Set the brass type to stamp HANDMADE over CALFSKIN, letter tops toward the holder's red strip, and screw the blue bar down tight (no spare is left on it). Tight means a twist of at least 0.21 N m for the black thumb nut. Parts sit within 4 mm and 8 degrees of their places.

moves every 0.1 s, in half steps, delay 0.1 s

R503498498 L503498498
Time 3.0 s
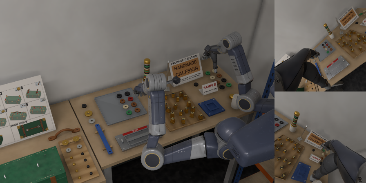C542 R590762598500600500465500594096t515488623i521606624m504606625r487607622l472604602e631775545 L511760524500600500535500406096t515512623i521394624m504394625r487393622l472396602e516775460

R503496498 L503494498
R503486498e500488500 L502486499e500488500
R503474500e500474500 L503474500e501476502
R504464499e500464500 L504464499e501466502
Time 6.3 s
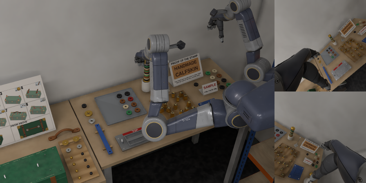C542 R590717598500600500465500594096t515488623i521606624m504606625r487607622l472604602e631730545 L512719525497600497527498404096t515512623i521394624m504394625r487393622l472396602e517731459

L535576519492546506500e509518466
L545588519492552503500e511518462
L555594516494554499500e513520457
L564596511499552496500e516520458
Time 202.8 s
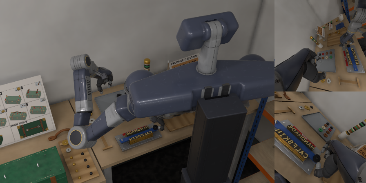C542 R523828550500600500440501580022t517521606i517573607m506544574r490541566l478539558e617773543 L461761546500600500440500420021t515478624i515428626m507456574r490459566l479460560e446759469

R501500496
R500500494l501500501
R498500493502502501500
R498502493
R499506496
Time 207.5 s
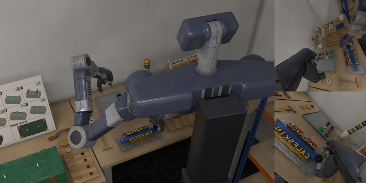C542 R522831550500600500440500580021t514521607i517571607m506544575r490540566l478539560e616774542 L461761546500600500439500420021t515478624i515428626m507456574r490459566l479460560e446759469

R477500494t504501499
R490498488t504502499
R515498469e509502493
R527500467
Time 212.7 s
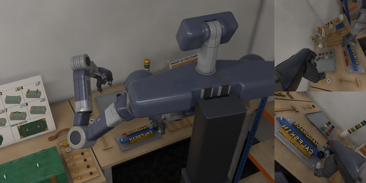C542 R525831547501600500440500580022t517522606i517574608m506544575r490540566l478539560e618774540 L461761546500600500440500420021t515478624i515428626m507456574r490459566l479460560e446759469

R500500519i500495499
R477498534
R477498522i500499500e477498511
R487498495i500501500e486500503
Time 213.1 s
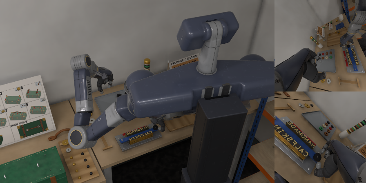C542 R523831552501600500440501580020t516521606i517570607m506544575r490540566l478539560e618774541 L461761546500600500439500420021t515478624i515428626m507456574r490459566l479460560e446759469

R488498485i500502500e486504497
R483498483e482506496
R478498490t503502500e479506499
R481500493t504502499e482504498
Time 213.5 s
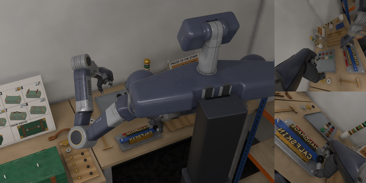C542 R521831549500600500440500580022t515521607i517571607m506544575r490540566l478539560e615774541 L462761546500600500439500420021t515478624i515428626m507456574r490459566l479460560e446759469

R503500480e501506492
R526500465t501503499e520506486
R527498478t500501500
R518498502t499500500
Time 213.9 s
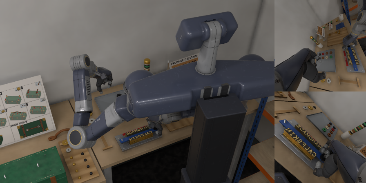C542 R521831544500600500440500580021t518523606i517573608m506544575r490540566l478539560e615775540 L461761546500600500440500420021t515478624i515428626m507456574r490459566l479460560e446759469

R517500512500500500500i500498500
R521500514t499499500
R523500508
R521500506i499496499
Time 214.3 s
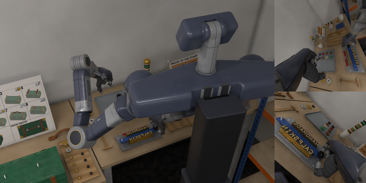C542 R524831547500600500440500580021t517523606i517574608m506544575r490540566l478539560e618774540 L461761546500600500440500420021t515478624i515428626m507456574r490459566l479460560e446759469

R501500520i500496499
R477498534i500496499
R475498521i500499500
R487498495i500501500
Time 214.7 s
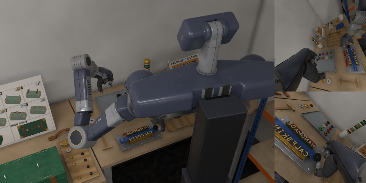C542 R523831552500600500440500580021t517521606i517570607m506544575r490540566l478539560e618774541 L461761546500600500439500420021t515478624i515428626m507456574r490459566l479460560e446759469

R488498485
R483498483
R478498490t503502500
R481500493
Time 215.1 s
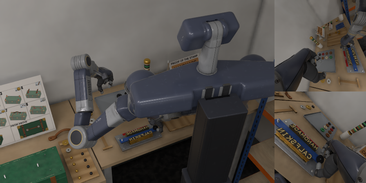C542 R521831549500600500440500580022t515521607i517571607m506544575r490540566l478539560e615775541 L462761546500600500439500420021t515478624i515428626m507456574r490459566l479460560e446759469

R503500480e499502497
R524498464t501503499e518502492
R527498478t500501499
R518500502t499500500
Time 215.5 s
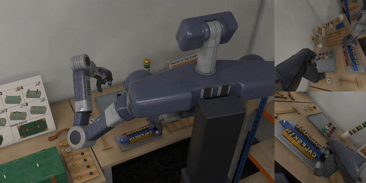C542 R521831544500600500440500580020t518523606i517572608m506544575r490540566l478539560e615775540 L461761546500600500440500420021t515478624i515428626m507456574r490459566l479460560e446759469

R519500513t499499500
R521500514
R524500509
R521500506i500496499
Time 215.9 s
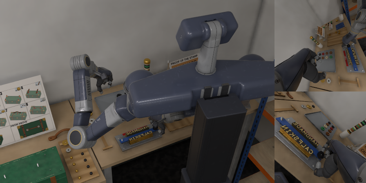C542 R524831547500600500440500580021t517522606i517574608m506544575r490540566l478539560e618774540 L461761546500600500440500420021t515478624i515428626m507456574r490459566l479460560e446759469

R500500519
R477498534i500496499
R477498522i500499500
R487500495i500501500
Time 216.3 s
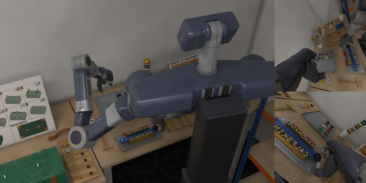C542 R523831552501600500440500580021t516521607i517570607m506544575r490540566l478539560e618774541 L461761546500600500439500420021t515478624i515428626m507456574r490459566l479460560e446759469

R488500485
R483498483
R479498488t503501500
R479498493
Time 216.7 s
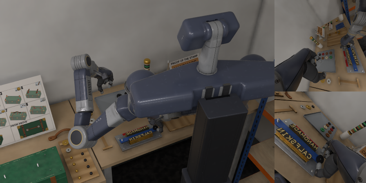C542 R521831549500600500440500580022t515521607i517571607m506544575r490540566l478539560e615775541 L462761546500600500439500420021t515478624i515428626m507456574r490459566l479460560e446759469

R501498479t503502499e499502497
R526500465t501503499e518504492
R527500478t500501499
R518498502t499500500
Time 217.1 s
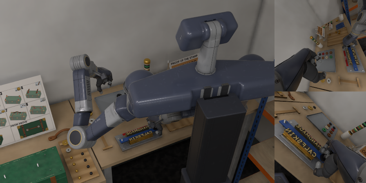C542 R521831544500600500440500580020t518523606i517572607m506544575r490540566l478539560e615775540 L461761546500600500440500420021t515478624i515428626m507456574r490459566l479460560e446759469

R518498515i500499500
R522500516i499498500
R524500509
R521500506i500497499
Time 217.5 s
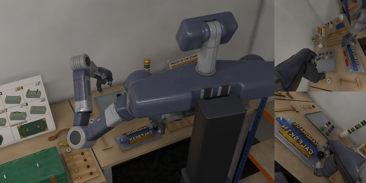C542 R524831547500600500440500580021t517522606i517574608m506544575r490540566l478539560e618775540 L461761546500600500440500420021t515478624i515428626m507456574r490459566l479460560e446759469

R500500519i500496499
R477498534
R475498521i500499500
R487498495i500501500
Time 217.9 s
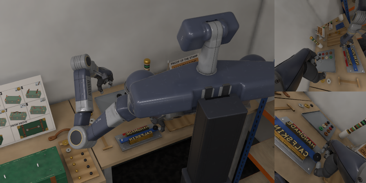C542 R523831552501600500440500580021t516521607i517570607m506544575r490540566l478539560e618774541 L461761546500600500439500420021t515478624i515428626m507456574r490459566l479460560e446759469

R488498485
R483498483
R478498490
R479500494t503502499
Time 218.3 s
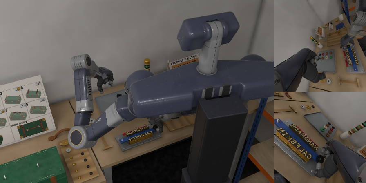C542 R521831549500600500440500580022t515521607i517571607m506544575r490540566l478539560e615775541 L462761546500600500439500420021t515478624i515428626m507456574r490459566l479460560e446759469

R493500491e491500501
R512498485e507500498
R524498494e520498499
R524498504t499500500
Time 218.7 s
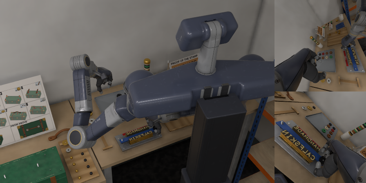C542 R520831547500600500440500580020t518523606i517571607m506544575r490540566l478539560e613775540 L461761546500600500440500420021t515478624i515428626m507456574r490459566l479460560e446759469

R517498506
hold
hold
hold
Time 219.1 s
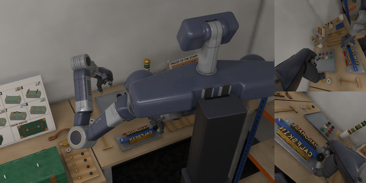C542 R522831548500600500440500580020t517523606i517571607m506544575r490540566l478539560e616775540 L461761546500600500439500420021t515478624i515428626m507456574r490459566l479460560e446759469

R492500493
R486500484
R498500476
R511498476
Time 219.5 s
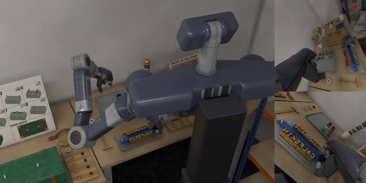C542 R521831546500600500440500580020t517523606i517571607m506544575r490540566l478539560e614775540 L461761546500600500440500420021t515478624i515428626m507456574r490459566l479460560e446759469

R514498490
R514500509i500499500
R518500515
R522500514500502500500i500497499
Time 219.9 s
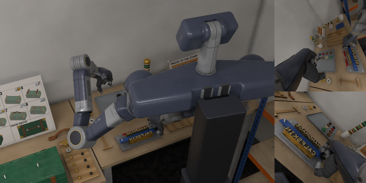C542 R522831545500600500440500580021t517523606i517574608m506544575r490540566l478539560e616776539 L461761546500600500440500420021t515478624i515428626m507456574r490459566l479460560e446759469

R524500509i500496499
R521500506
R500500519
R477498534i500496499e477494515
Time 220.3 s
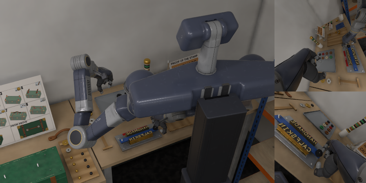C542 R526831548500600500441500581020t517522606i517572608m506544575r490540566l478539560e620774540 L461761546500600500439500420021t515478624i515428626m507456574r490459566l479460560e446759469

R478498520i500499500
R487500495i500501500
R486500486
R482500485t504501500
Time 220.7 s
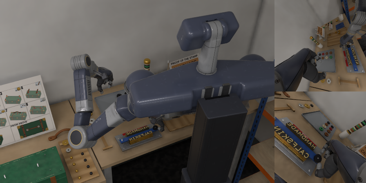C542 R522831551501600500441500581021t514521607i517570607m506544575r490540566l478539560e617774541 L461761546500600500439500420021t515478624i515428626m507456574r490459566l479460560e446759469

R478500490
R479498493t504502499
R501498479
R526498465
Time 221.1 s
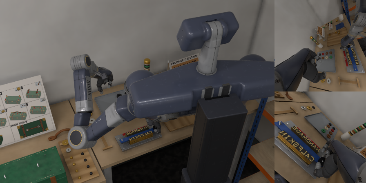C542 R518831548500600500441500581021t518521607i517571607m506544575r490540566l478539560e613775540 L461761546500600500440500420021t515478624i515428626m507456574r490459566l479460560e446759469

R527498478t500501500
R518498502t499500500
R519502513t499499500
R522502514
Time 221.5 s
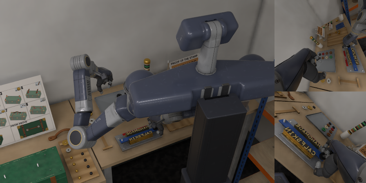C542 R522831545500600500441500580021t518523606i517574608m506544575r490540566l478539560e616776538 L461761546500600500440500420021t515478624i515428626m507456574r490459566l479460560e446759469

R524500509
R521498506i499496500
R500500519e497494514
R477500534i500496500
